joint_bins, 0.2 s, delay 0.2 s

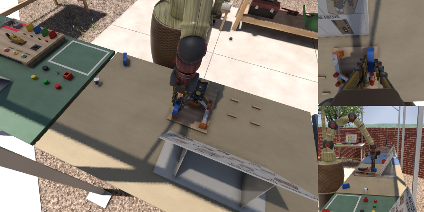R joints 1 17 39 93 0 31 17, 560 -11 941, 0 0 -100, -32 -95 0, 19. Torso joints 315. Base. Camera 950 -89 1501, -55 -1 -83, -7 100 4

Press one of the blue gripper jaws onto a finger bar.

128 128 128 128 128 128 128 65 128 128 128 128
